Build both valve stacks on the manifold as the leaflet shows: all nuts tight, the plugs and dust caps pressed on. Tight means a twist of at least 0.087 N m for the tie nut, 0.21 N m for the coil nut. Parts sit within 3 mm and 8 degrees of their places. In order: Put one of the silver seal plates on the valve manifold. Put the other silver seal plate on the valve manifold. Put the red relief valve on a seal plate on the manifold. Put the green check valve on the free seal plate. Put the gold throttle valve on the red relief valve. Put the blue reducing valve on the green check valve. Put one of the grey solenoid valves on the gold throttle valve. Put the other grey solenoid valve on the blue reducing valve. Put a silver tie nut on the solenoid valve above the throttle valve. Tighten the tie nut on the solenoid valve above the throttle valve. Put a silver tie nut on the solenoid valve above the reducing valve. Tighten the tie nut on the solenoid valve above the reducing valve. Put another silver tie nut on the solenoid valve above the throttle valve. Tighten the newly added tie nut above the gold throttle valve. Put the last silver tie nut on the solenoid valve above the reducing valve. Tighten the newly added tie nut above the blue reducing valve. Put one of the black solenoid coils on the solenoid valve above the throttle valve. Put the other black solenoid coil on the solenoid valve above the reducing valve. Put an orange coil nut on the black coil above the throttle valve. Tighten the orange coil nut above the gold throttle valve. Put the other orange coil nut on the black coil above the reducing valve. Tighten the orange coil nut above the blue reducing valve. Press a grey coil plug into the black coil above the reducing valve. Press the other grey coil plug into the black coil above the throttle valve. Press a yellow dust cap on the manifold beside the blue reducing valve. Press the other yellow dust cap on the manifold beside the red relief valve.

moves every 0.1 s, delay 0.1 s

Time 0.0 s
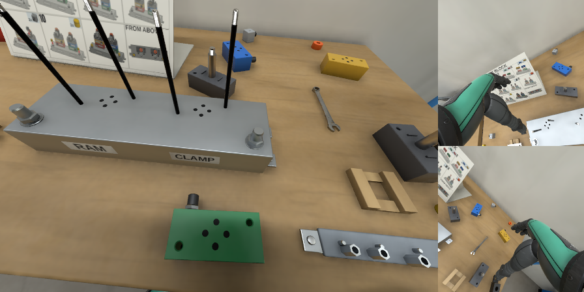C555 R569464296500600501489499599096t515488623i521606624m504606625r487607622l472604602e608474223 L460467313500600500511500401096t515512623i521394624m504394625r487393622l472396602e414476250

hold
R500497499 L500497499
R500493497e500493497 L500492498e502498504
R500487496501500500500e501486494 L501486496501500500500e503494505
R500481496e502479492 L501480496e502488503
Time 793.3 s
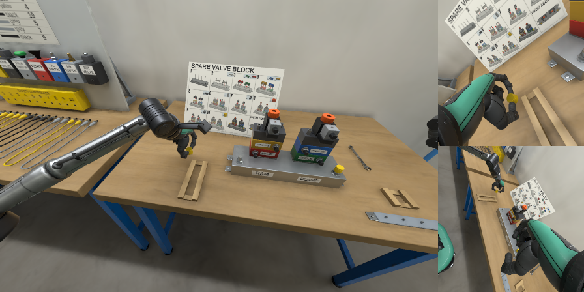C541 R578533279500600500441500581023t517521606i517573607m506543574r490540566l478539560e617520190 L481590346500600500486500401007t518469606i524437608m506455563r490457556l478458551e412561274

L562491490t503495498i496506497
L561490490t502494497
L555492491501500500500
L546493493i501507497
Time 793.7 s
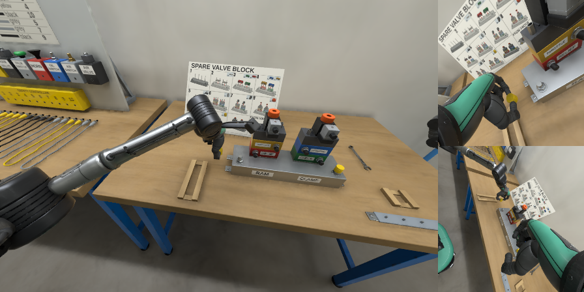C541 R578532279500600500441500581023t517521606i517573607m506543574r490540566l478539560e617520190 L507587342500600500486500401008t520469606i518437608m506455563r490457556l478458551e431558281

L532495495t499493497
L520496497i501508496
L509498498t500491497i502510496
Lt500490496i502510495
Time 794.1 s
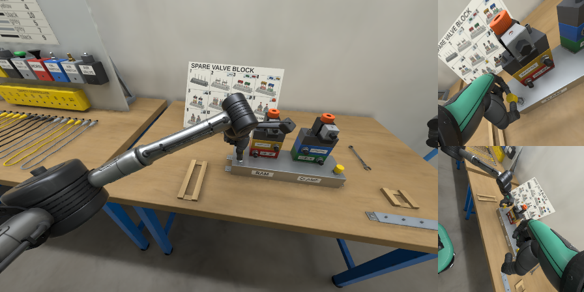C541 R578532279500600500441500581023t517521606i517573607m506543574r490540566l478539560e617520190 L519585340500600500486500401008t520469606i518437608m506455562r490457556l478458551e439557283

hold
Li502510495
Li502511495
hold
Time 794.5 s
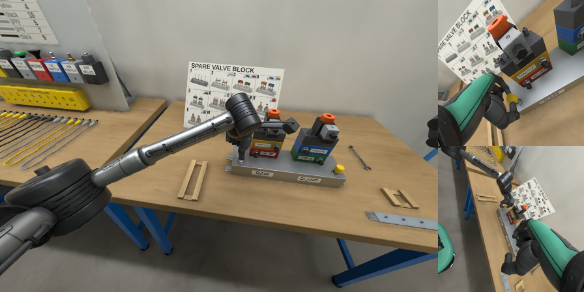C541 R578532279500600500441500581023t517521606i517573607m506543574r490540566l478539560e617520190 L519585340500600501486501401008t519469606i518438608m506455562r490457556l478458551e439557283

L499503501499500499500
L496507503497500498500t500489495i502511494
L495508503497500497500
hold
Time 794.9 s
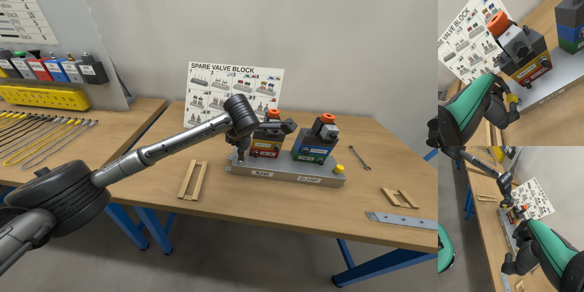C541 R578532279500600500441500581023t517521606i517573607m506543574r490540566l478539560e617520190 L518587341502600498486498401008t519469606i518438608m506455563r490457556l478458551e438559283

L500501500t500488495
hold
hold
L500500499i503512493
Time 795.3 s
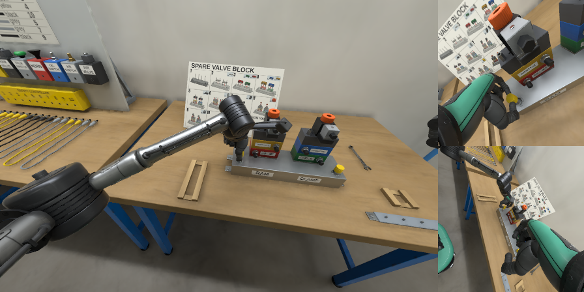C541 R578532279500600500441500581023t517521606i517573607m506543574r490540566l478539560e617520190 L518587341503600497486498401008t519469606i518438608m506455562r490457556l478458551e438559282

L501500499499500500500t501487494i503513493
L501501499
L501501499
L500503499
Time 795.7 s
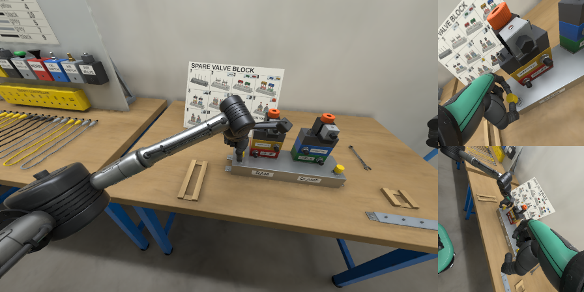C541 R578532279500600500441500581023t517521606i517573607m506543574r490540566l478539560e617520190 L519588340503600496486497401008t518469606i520437608m506455562r490457556l478458551e438559282

L499504500i501514492
L499504500t501486494
L500505500e497499500
L501505500
